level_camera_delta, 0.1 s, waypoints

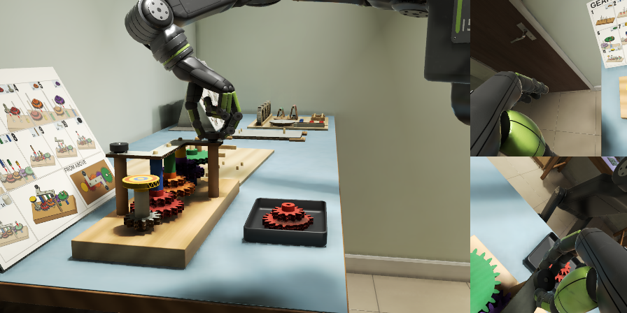R -42 136 877, 0 100 0, 100 0 9, 22, tips 15 29 124, 24 66 125, 6 66 125, -10 40 64, -21 39 57. L 31 -164 588, 0 100 0, 93 0 36, 96, tips 15 12 123, 21 -106 124, 4 -106 125, -13 -107 122, -28 -104 102. Base. Camera 1108, 0 20 98, 100 0 0

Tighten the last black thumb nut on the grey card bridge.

R502500502499577501485t503514496i499493498m500492497r500500497l500500497 L500499500500500500500 B500500500
